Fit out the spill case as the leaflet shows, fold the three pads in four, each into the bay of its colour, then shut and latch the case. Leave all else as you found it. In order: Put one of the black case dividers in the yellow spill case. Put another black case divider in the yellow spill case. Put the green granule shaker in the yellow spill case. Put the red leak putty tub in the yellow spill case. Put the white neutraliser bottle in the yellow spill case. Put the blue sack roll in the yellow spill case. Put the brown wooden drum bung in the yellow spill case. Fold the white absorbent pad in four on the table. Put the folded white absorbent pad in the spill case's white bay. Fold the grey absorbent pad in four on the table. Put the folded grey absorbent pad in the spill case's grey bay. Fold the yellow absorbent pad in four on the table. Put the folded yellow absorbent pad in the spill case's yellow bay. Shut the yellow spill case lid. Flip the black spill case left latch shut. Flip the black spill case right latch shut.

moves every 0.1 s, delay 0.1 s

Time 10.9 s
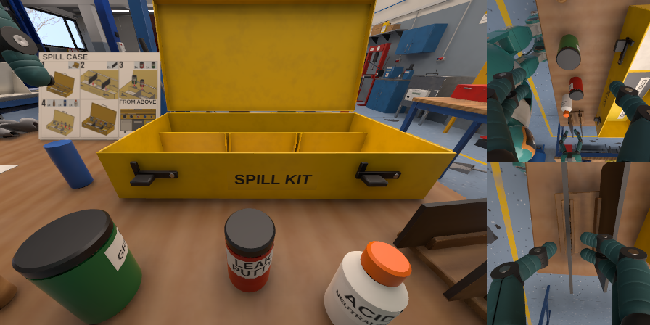C530 R574532270500600500489500599029t500476646i512523647m488523647e617425232 L455500272526597498508500600104t500562645i512440646m488440646e372447243 E500530

R500514499
R500507500
hold
hold
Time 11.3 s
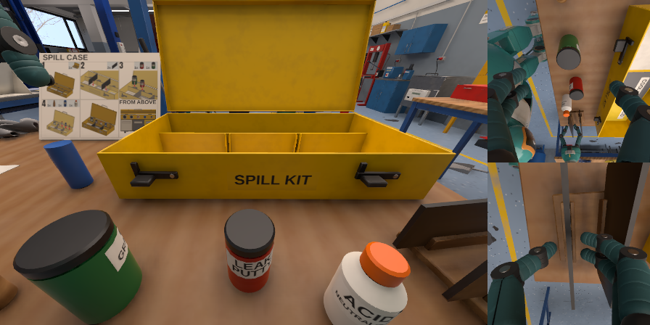C530 R574538270500600500490500599029t500476646i512523647m488523647e617428237 L455501272526597498508500600104t500562645i512440646m488440646e372447243 E500530

hold
Rt500504500i500496500m500496500
Rt500505500i500495500m500495500
Rt500505500i500495500m500495500
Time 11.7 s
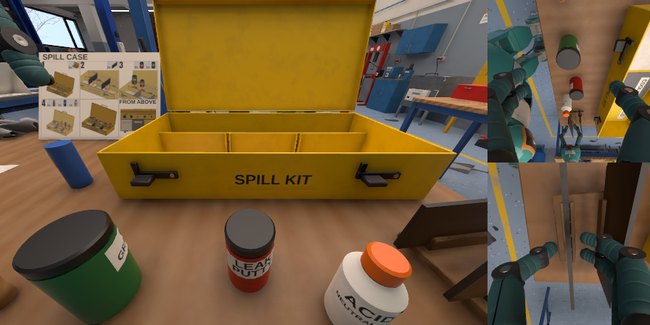C530 R574538270500600501490499599026t500478646i512521647m488521647e617428236 L455501272526597498508500600104t500562645i512440646m488440646e372447243 E500530

Rt500505500i500495500m500495500
Rt500505500i500495500m500495500
Rt500505500i500495500m500495500
Rt500505500i500495500m500495500
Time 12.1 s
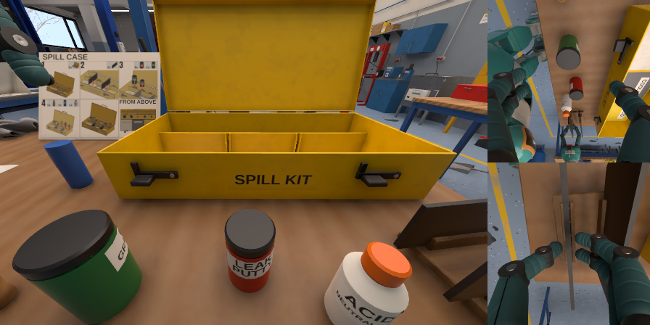C530 R574538270500600501490499599014t500484646i512515647m488515647e617428236 L455501272526597498508500600104t500562645i512440646m488440646e372447243 E500530

Rt500505500i500495500m500495500
Rt500505500i500495500m500495500
Rt500505500i500495500m500495500
Rt500501500i500495500m500495500
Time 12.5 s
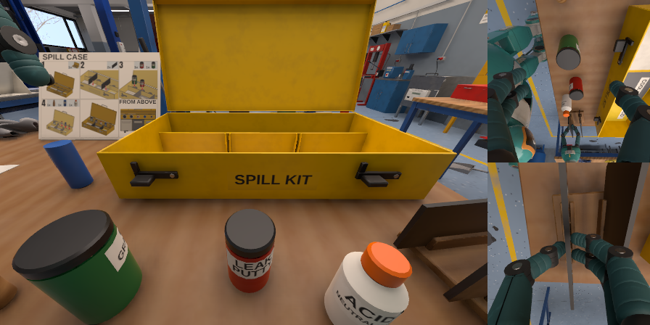C530 R574538270500600501490499599004t500489646i512510647m488510647e617428236 L455501272526597498508500600104t500562645i512440646m488440646e372447243 E500530

Rt500506497i500495498m500495498
Rt500518490i500487493m500487493
Rt500528483i500481489m500480489
Rt500529482i500479488m500479488
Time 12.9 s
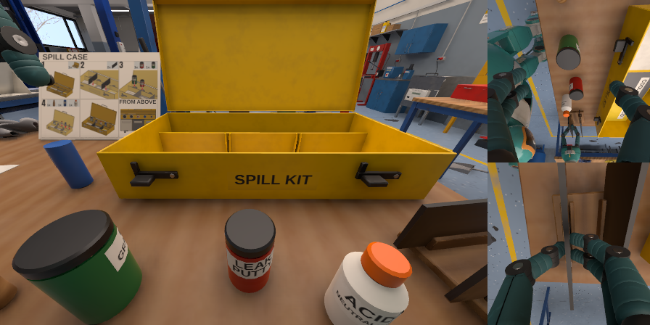C530 R574538270500600501490499599000t500491645i512508646m488508646e617428236 L455501272526597498508500600104t500562645i512440646m488440646e372447243 E500530

Rm500478488
hold
hold
R499492499
R499484499
